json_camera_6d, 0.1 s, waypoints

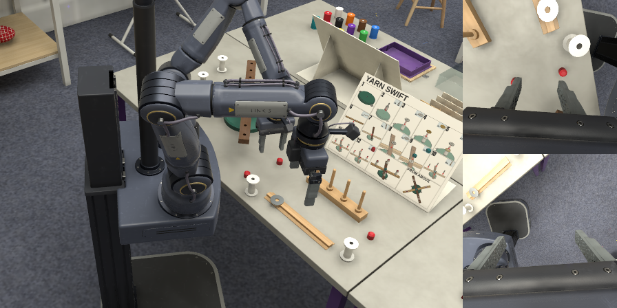R 159 62 1229, -7 75 66, 18 66 -73, 110. L 128 -22 1744, -7 75 66, -96 12 -24, 57. Base. Camera 1260, 7 -75 -66
{"right": {"position": [0.159, 0.062, 1.229], "rotation": [0.980, -0.071, 0.185, 0.185, 0.658, -0.730], "gripper": 0.110}, "left": {"position": [0.128, -0.022, 1.744], "rotation": [0.262, 0.654, -0.710, -0.963, 0.123, -0.242], "gripper": 0.057}, "base": [0.000, 0.000, 0.000]}

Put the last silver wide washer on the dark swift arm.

{"right": {"position": [0.159, 0.062, 1.229], "rotation": [0.980, -0.071, 0.184, 0.185, 0.659, -0.729], "gripper": 0.110}, "left": {"position": [0.141, 0.038, 1.697], "rotation": [0.345, 0.636, -0.691, -0.936, 0.179, -0.303], "gripper": 0.057}, "base": [0.000, 0.000, 0.000]}
